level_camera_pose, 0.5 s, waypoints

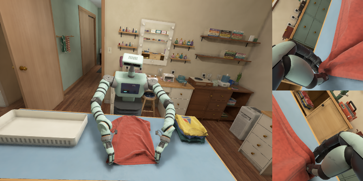R -77 692 491, 2 97 -24, 45 -22 -86, 13, tips 13 27 104, 18 53 105, 3 53 105. L 218 693 523, 3 95 -30, 58 23 78, 10, tips 13 -29 104, 18 -51 105, 4 -52 105. Base. Camera 1514, 5 41 91, 99 -11 0
R481673373502597476545478414013t500500500i500500500m500500500 L554673381503595470558523578010t500500500i500500500m500500500 B500500500

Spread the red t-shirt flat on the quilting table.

R478671371502597476545478414029t500493500i500506500m500506500 L557672380503595470558523578027t500508501i500493501m500494501
